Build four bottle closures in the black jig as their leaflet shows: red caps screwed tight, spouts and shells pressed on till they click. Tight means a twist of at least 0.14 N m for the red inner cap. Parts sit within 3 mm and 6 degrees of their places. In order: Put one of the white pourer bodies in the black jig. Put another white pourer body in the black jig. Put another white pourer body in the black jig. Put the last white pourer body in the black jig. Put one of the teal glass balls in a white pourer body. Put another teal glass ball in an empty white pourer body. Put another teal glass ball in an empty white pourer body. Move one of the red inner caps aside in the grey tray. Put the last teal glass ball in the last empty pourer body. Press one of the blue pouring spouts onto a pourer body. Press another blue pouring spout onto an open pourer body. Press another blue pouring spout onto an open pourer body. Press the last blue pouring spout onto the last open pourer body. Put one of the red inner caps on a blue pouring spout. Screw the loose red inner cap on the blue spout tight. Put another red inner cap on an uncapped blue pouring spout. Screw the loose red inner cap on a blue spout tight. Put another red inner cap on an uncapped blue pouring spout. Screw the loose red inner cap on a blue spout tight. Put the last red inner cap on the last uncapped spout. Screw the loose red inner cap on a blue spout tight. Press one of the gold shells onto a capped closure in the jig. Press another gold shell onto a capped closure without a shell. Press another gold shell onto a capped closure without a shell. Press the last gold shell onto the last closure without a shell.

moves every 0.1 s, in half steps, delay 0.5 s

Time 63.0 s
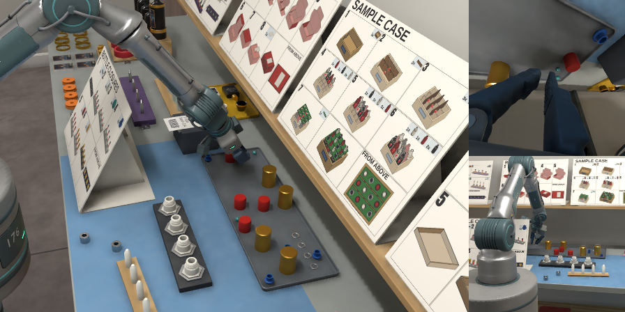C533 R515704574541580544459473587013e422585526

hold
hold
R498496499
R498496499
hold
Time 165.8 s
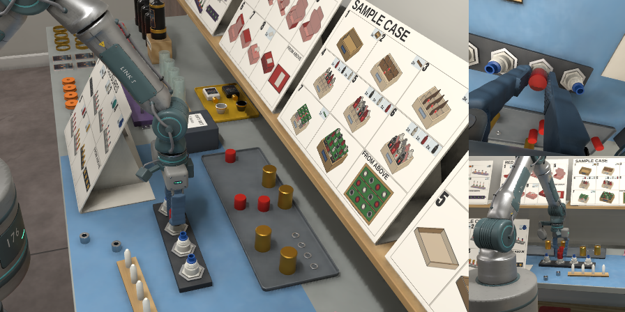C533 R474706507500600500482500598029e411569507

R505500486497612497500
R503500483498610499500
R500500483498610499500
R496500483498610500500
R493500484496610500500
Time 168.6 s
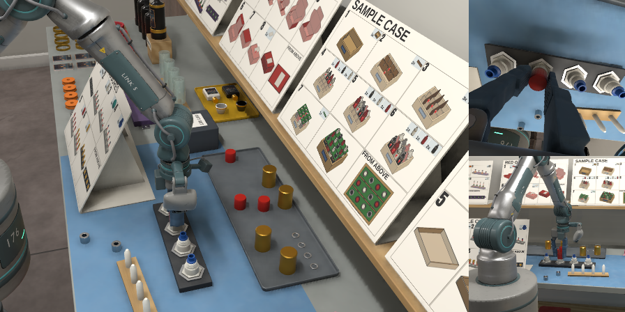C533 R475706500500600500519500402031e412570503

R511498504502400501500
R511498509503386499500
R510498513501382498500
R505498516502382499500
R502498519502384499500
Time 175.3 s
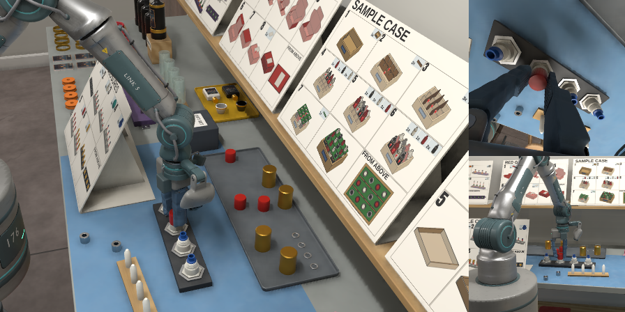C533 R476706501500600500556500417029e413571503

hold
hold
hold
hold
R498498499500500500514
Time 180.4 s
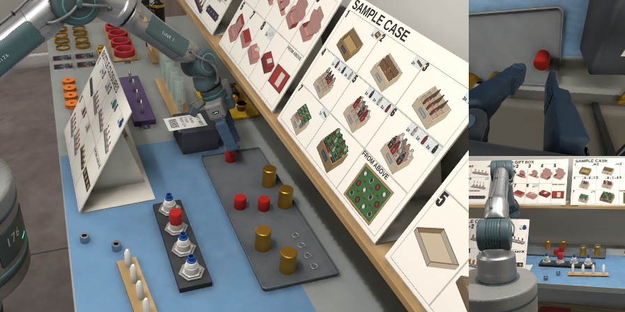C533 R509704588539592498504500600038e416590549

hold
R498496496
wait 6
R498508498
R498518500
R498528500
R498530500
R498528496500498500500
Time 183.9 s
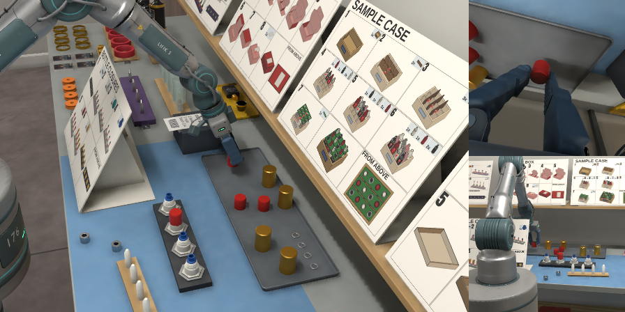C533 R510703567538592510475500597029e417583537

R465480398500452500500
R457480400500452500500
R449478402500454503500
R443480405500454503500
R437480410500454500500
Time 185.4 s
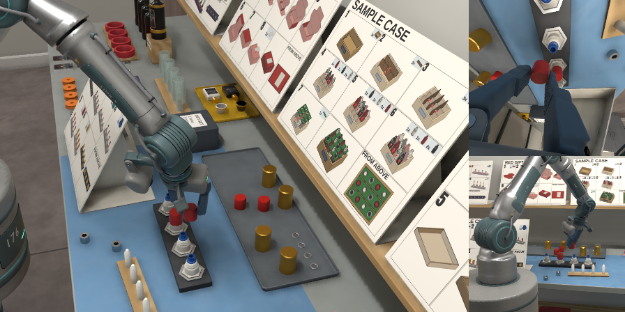C533 R479690493505592540401500511029e407568488

hold
hold
hold
hold
hold
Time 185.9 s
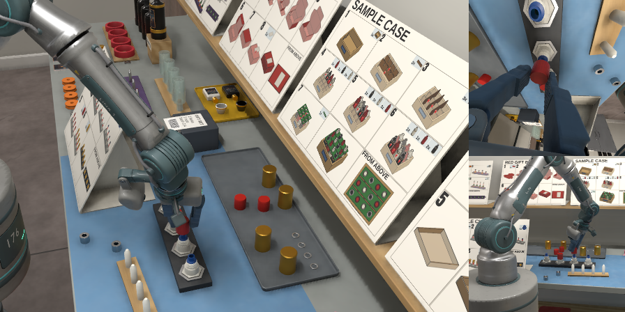C533 R476695488501592539400499504029e409571484

R498498504
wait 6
R500504500
R500510498
R500516498
R498516500
R498510502
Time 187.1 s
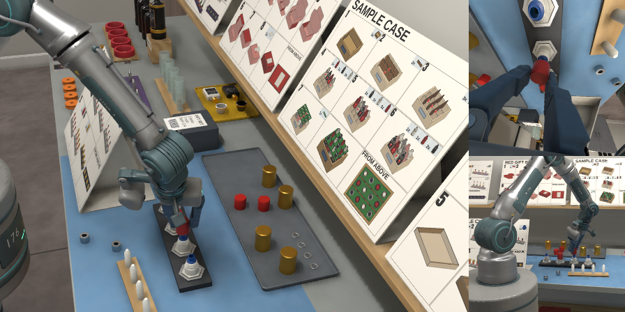C533 R476696489501592539400500504029e409571484

hold
hold
R496502502
R496508500
R496514500
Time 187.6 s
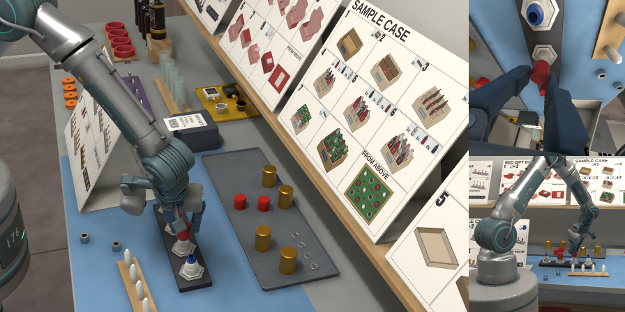C533 R476699488501592539400499504029e411573484

R498514500
R498510502
hold
hold
R498500502500512500500
R500500504500526500500
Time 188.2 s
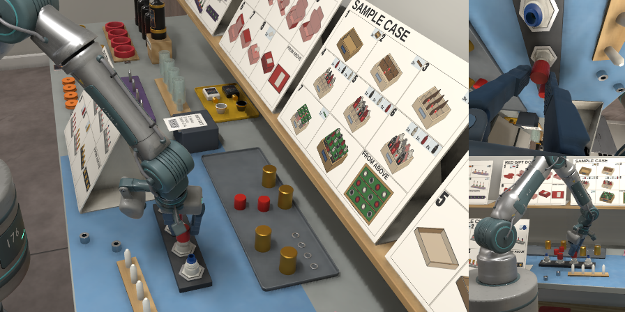C533 R476701488501592539400500504029e412574483

R502500506500540500500
R503500506500550502500
R506500507500558502500
R506500506500560500500
R506500504500558500500
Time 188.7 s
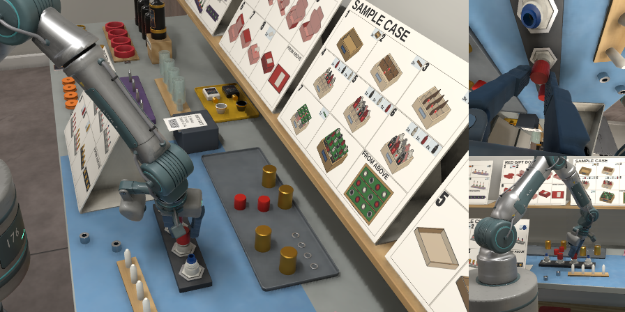C533 R476702489503592539400500507029e412574483

R506500503501556502500
R505500504500546503500
R503500503500534500500
R500500500500518500500
hold
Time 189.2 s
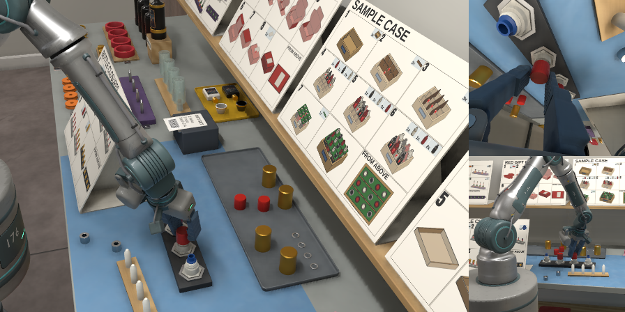C533 R478703490520592534413501549029e408569486

hold
hold
R497498500
hold
hold
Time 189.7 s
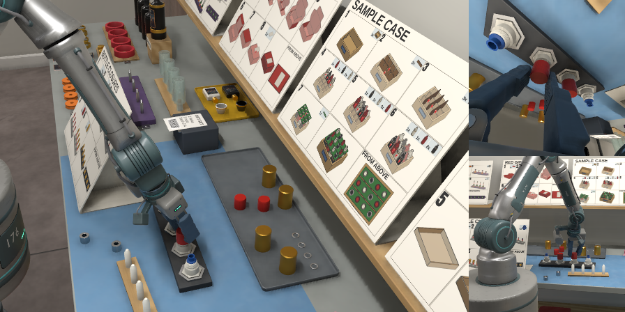C533 R480703490530592525436501577029e406567489

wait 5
R497498500500500500515
R497498500500500500509
hold
hold
hold
hold
R499498502499498502500
R496502502495492506500
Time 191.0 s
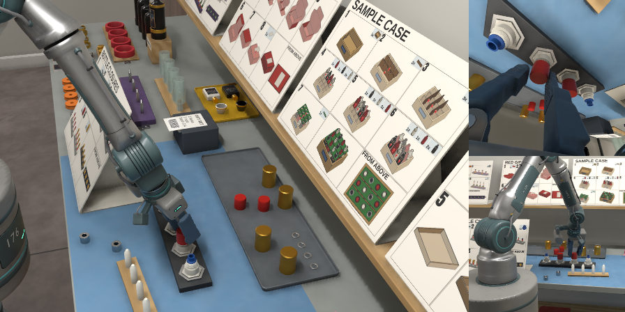C533 R480703490530592525436500577041e406567489

R492504501490484512500
R489506498481472518500
R486506495475464521500
R486506491471462522500
R487504487470464520500
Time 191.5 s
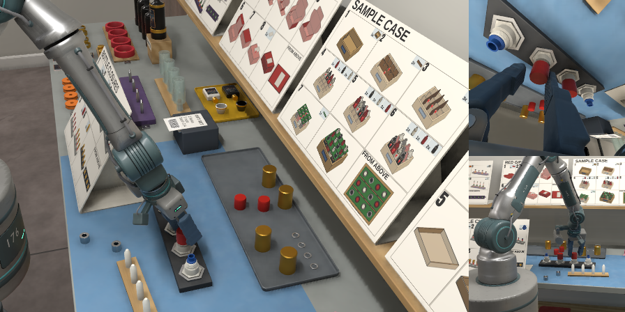C533 R480703490529592525435500576038e406567489

R492502489474470516500
R493500493480478510500
R495498496
R497498499496496502500
hold
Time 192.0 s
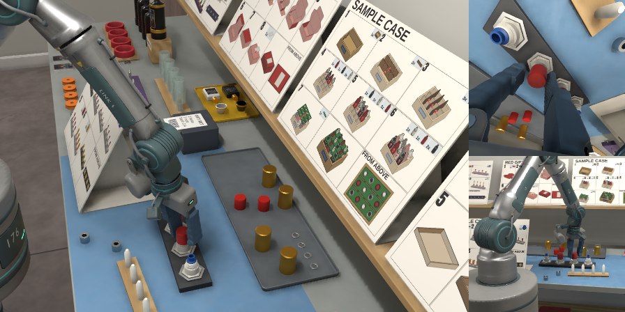C533 R477705489509599514418500558038e410569493

hold
hold
hold
hold
hold
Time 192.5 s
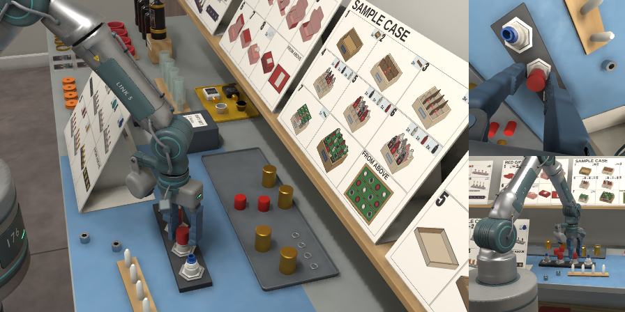C533 R476705487500600500410500544038e412571496

hold
R500494500
R502494499500500500462
R500494500
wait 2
R498498501500502500500
R498500501500506500500
R499500503500514500500
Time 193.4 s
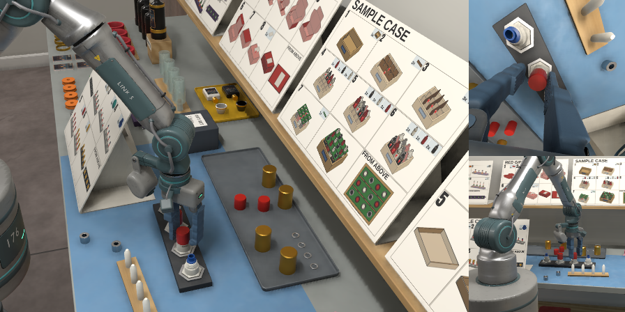C533 R476705487500600500410500544036e412571496

R500500504500532500500
R501500506500552500500
R505500508500578500500
R508500509500600500500
R510500507499612499500
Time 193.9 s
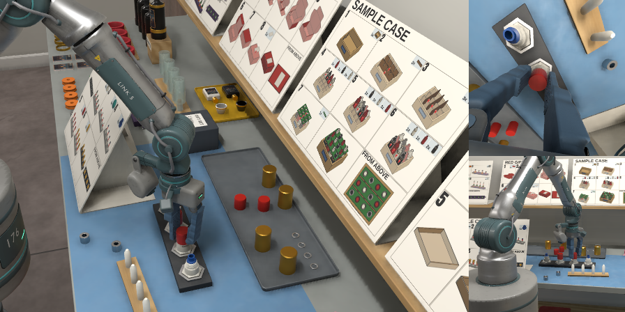C533 R477705487500600500411500546029e412571496

R511500504498614499500
R513500500500614500500
R512500498500614500500
R514500495498616498500
R512500490498616499500
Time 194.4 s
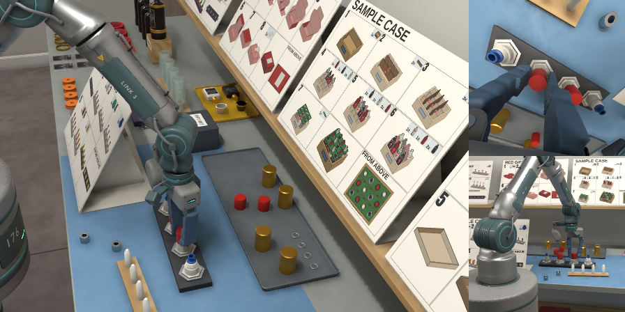C533 R478705489500600500458500591029e413572497

R509500488497614499500
R507500486497614500500
R502500484497614500500
R500500482498614499500
R496500483498614500500
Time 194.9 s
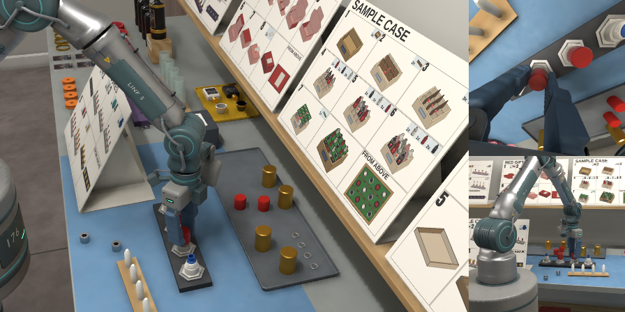C533 R482705489500600500557500582029e415573497

R492500484496614500500
R489500486496614501500
R488500486498614501500
R485500489498614501500
R483500492499610501500
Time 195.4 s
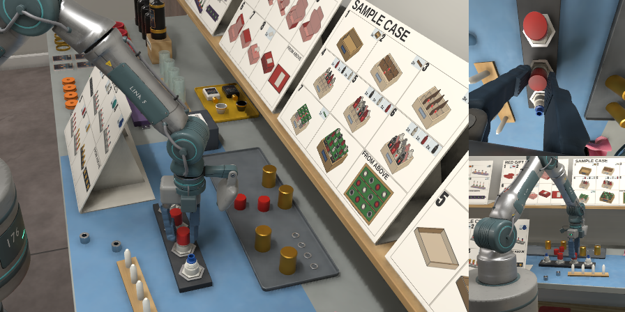C533 R484705486500600501600500492029e416575495

R484500495499590502500
R488500498499566502500
R492500498498536502500
hold
hold
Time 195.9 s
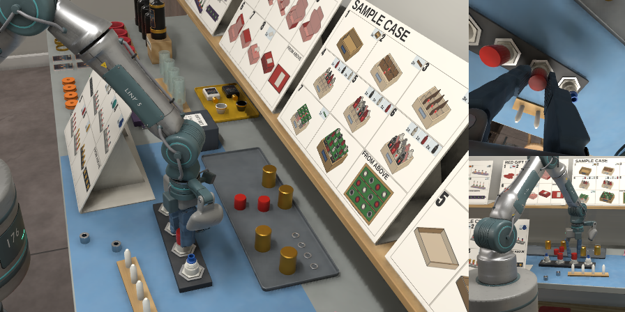C533 R482705482501600500544500410029e415574494

hold
R498498500500500500500
hold
hold
hold
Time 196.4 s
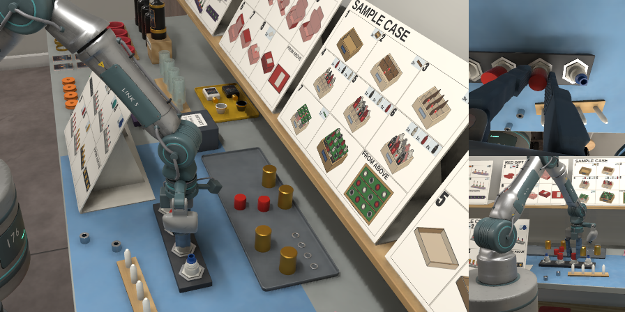C533 R480705482500600500504500400029e414573493

R498498500500500500500
hold
hold
hold
R498498500500500500514
R498498500500500500509
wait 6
R498498502498494500500
R500498500498474500500
R504498500500448500500
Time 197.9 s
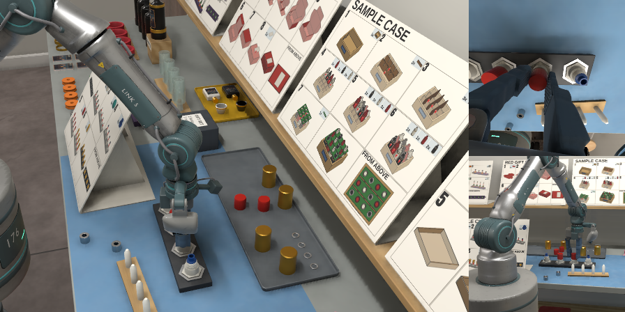C533 R480705482500600501504501400029e414573493

R510498501502418500500
R511498505502396500500
R511498509500386500500
R511498512500384500500
R507498516501384499500
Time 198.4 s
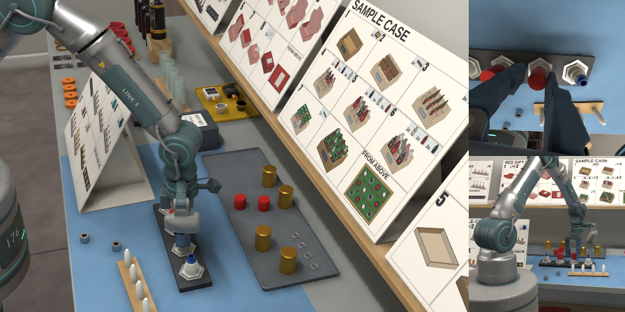C533 R480706482500600500512500401038e414573493

R503498517502386499500
R500496517502386499500
R496496519502384500500
R493498517502384500500
R489498516502386501500
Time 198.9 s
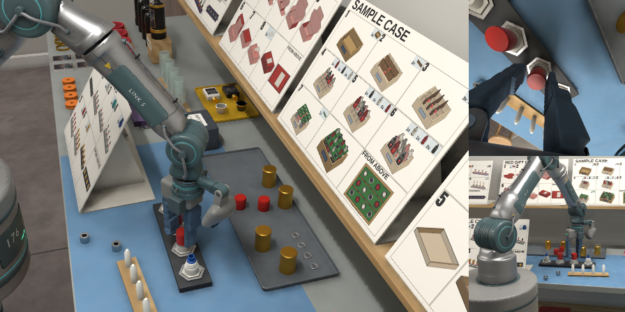C533 R483706483499600499585500448038e416575494

R484498512502386501500
R484496510501384498500
R482498506502384499500
R482498504502384499500
R482498500502386501500
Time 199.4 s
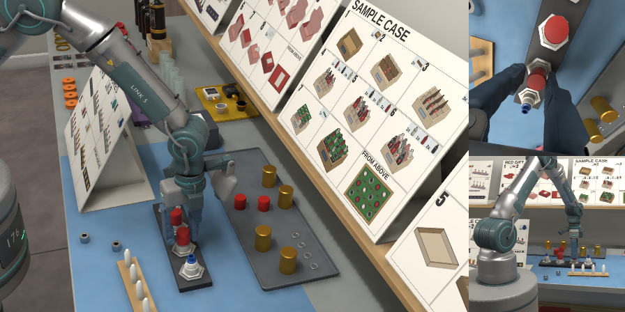C533 R484706488500600500588500548038e416575497

R482496496500386502500
R483496493500384500500
R484498491502390501500
R487498491502410501500
R492498491500436500500
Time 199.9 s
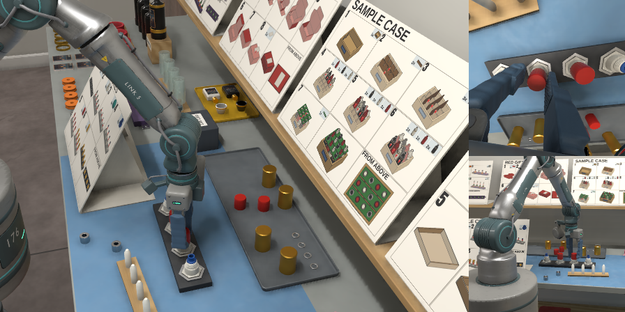C533 R480706490501600500502500600038e414572498

R495498496500466500500
hold
hold
R500496500
R502494499
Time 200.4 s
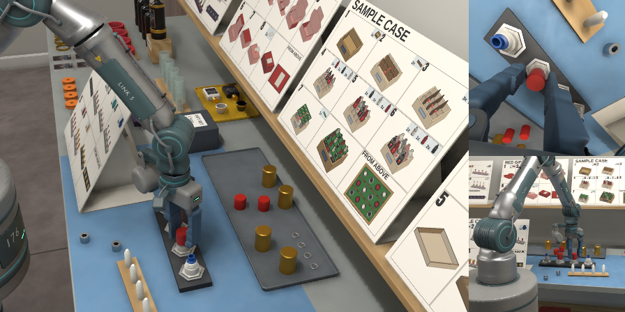C533 R476706488500600501418499558038e412571496

R504494500499500498462
R504496500
hold
hold
R498498501500502500500
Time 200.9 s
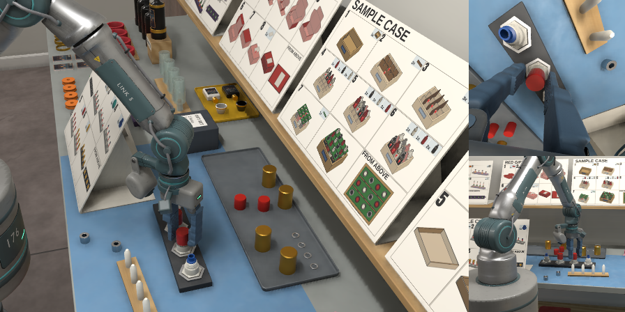C533 R476706488500600501411499545038e412571496

R498500501500506500500
R498500501500514500500
R500500504500532500500
R503500505500552500500
R504500507500578500500
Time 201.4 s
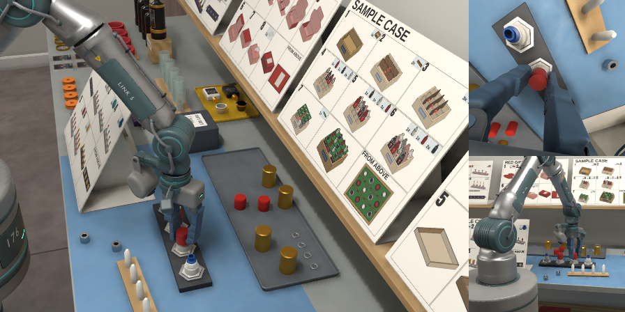C533 R477705487500600500411500545029e412571496

R509500508499600498500
R510500506499612499500
R511500504498614499500
R513500500500614500500
R512500497498614500500
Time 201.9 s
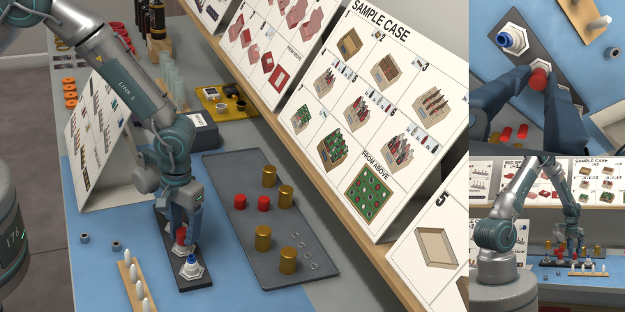C533 R477705488500600500423500564029e413571497

R512500495498614498500
R512500492497614499500
R509500488499614498500
R507500486499614498500
R504500485498614499500
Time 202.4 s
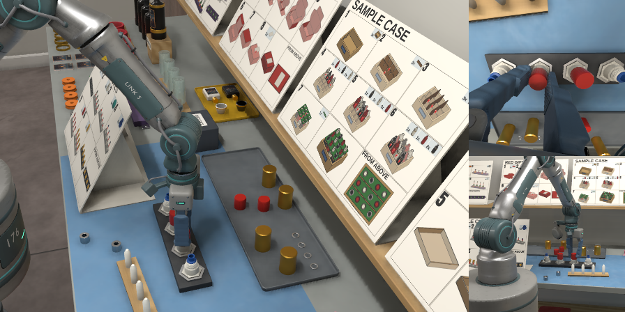C533 R480705490500600500509500600029e414573497

R500502485497614501500
R497500485496614499500
R494500486496614500500
R491500485498614500500
R488500488498614501500
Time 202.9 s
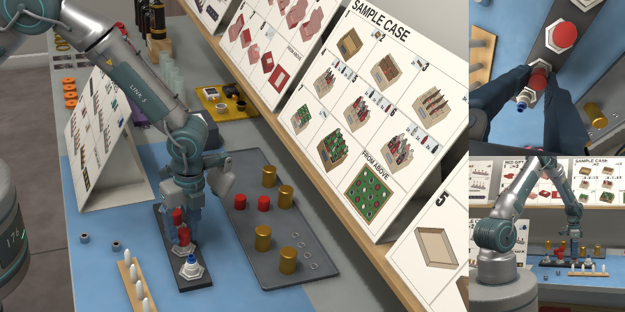C533 R483705487500600500591500542029e416575496

R486500490497614499500
R484500493497610500500
R486500496499592502500
R490500498499566502500
R492500498500536502500
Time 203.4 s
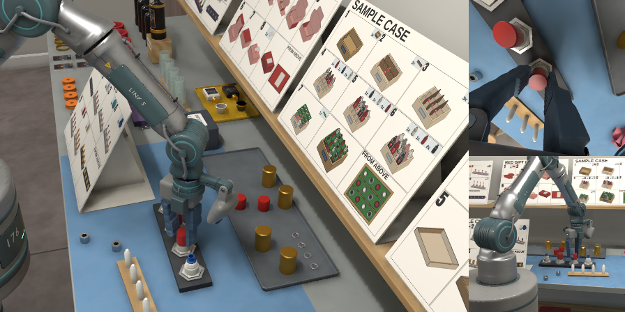C533 R483706484500600500582500443029e416575494

R496500500
hold
hold
R498500500498500500514
R498500500498500500509
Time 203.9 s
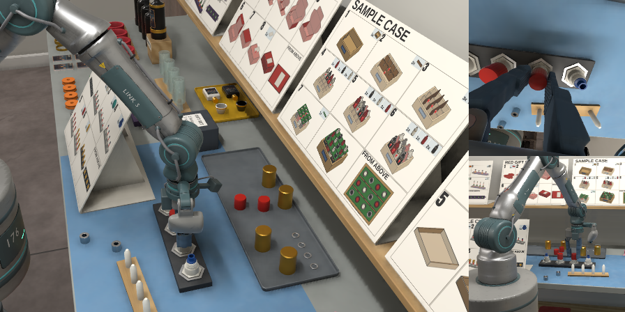C533 R480706482500600500510500400029e414574493

hold
R498500500500498500500
R498498502500492500500
R500496500500472500500
R506496500500448500500
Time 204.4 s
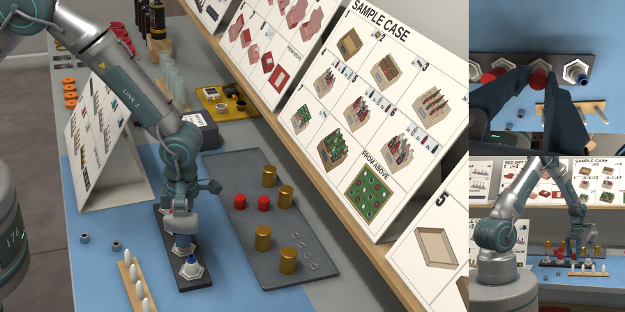C533 R480706482500600500503500400029e414574493

R510498501500420498500
R511498505500400498500
R511498509501392498500
R510498514500390500500
R507498516500390500500
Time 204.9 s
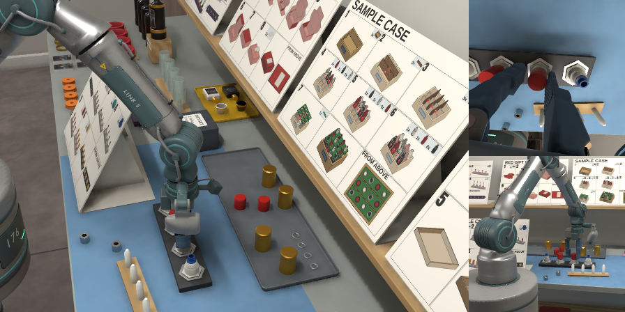C533 R480706482499600500512500401038e415574493

R503496515502392499500
R498496516502392499500
R495498517502390500500
R494498518502390500500
R491498514502392500500
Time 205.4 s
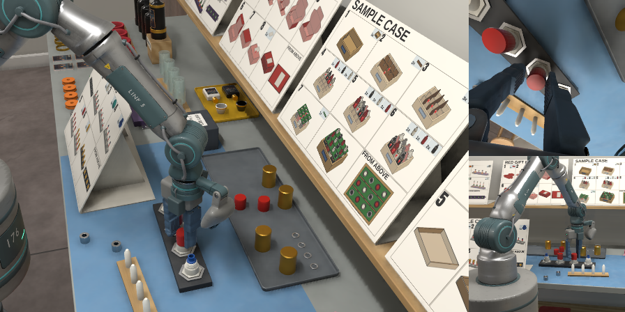C533 R484706483500600499583499445038e416575494

R488496512502392501500
R486498510502390501500
R484498510500390500500
R483498506502392499500
R482498503502392499500
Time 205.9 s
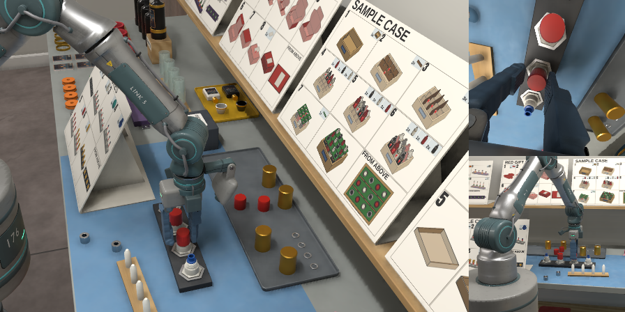C533 R484706488501600500592499540038e416575496

R481498497502390500500
R482498495500390500500
R485496494500398500500
R487498494499418502500
R492498494502442501500
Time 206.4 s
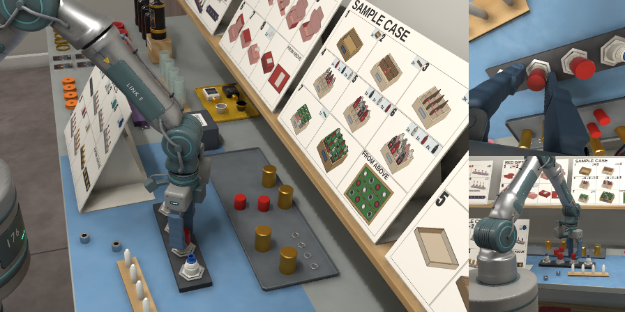C533 R480706490500600500516500599038e414573498

R496498496501470501500
hold
hold
R500496500
R503496500499502498462
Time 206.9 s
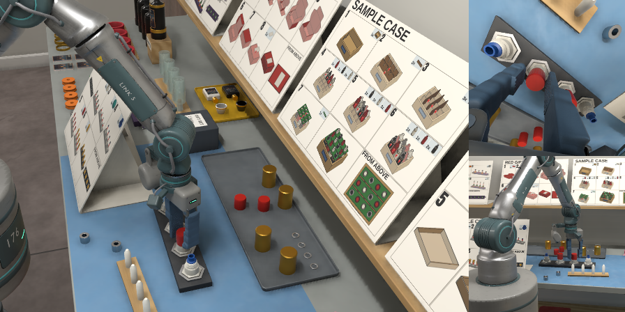C533 R477706489500600500432500573038e413572497

R503496500
R500496500500500500500
hold
hold
R498500501500506500500
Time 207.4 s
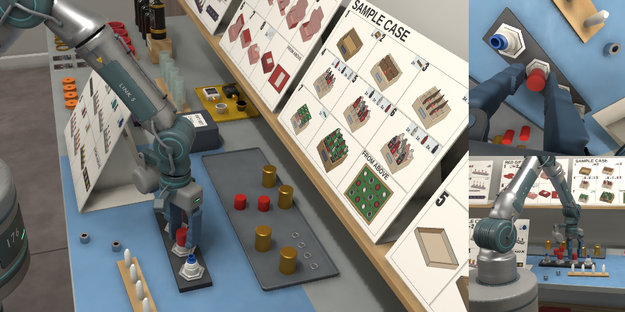C533 R476706488499600501423499563038e413572496

R498500501500514500500
R500500503500530500500
R501500504500548500500
R506500506497574500500
R508500506497594500500
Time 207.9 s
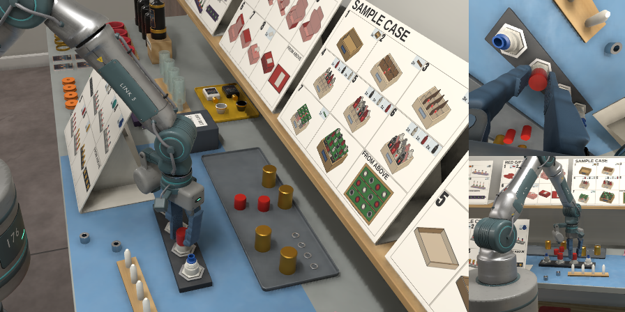C533 R477706488499600501423499563029e413572496

R510500506500604500500
R512498502501606498500
R512498500500606498500
R512500497498606498500
R511500495498606499500
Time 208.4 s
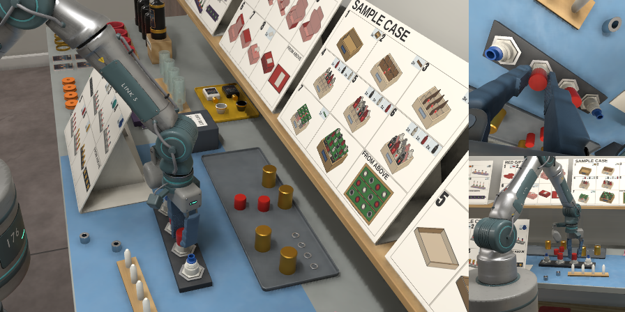C533 R478706489500600500450500587029e414572497

R509500491499606498500
R507500490499608498500
R505500488499608499500
R501500487498606499500
R499500487498606499500
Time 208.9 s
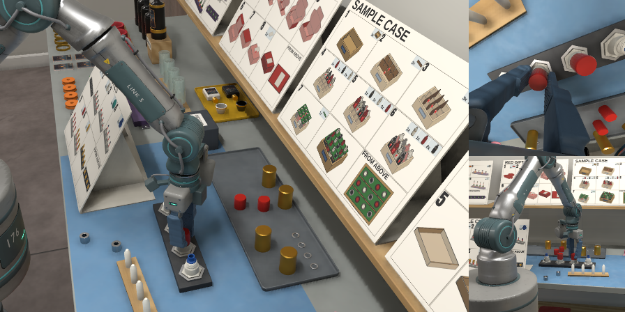C533 R481706489500600501542500591029e415574497

R496500485498606500500
R494500486498606500500
R491500488498602500500
R489500490498594501500
R491500494498568501500
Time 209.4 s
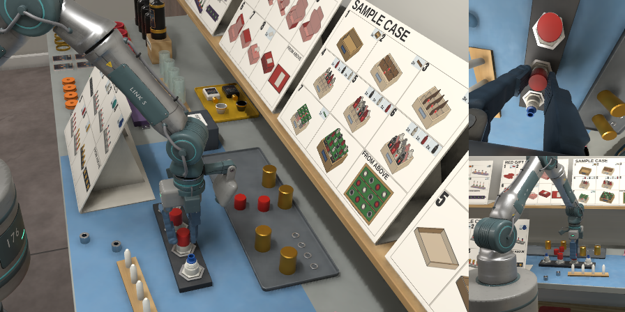C533 R484706487501600501599499516029e416575496

R493500496499544501500
R496500499499524502500
R496500499499516502500
R497498500500500500500
hold
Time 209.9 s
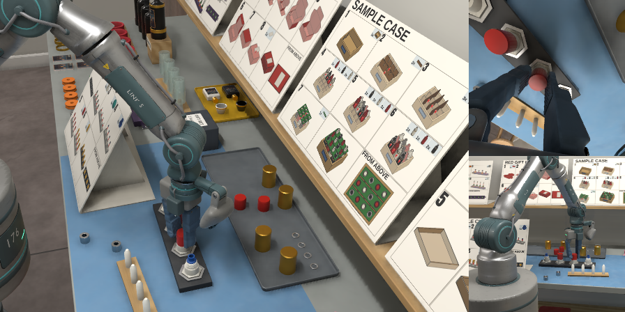C533 R483706483501600500572499431029e415575494

hold
hold
hold
R497498500500498500514
R497498500500498500509
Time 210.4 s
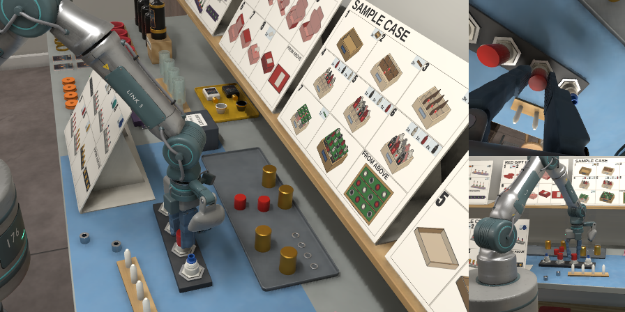C533 R482707483500600500556500417029e415575494

hold
hold
hold
hold
hold
R500482500
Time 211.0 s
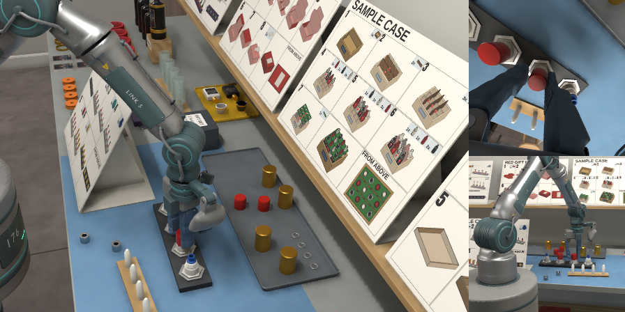C533 R482707483500600500558500418040e415575494

R503466500
R503454507500492500500
R502454518499482502500
R503464532496468505500
R505482542493456505500
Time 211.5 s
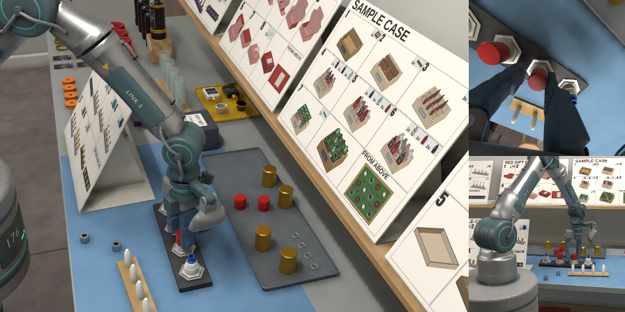C533 R482706483500600500558500418038e415575494

R506494552493446505500
R507498556494442505500
R508500558494440505500
R508502558491440505500
R510502557490440502500
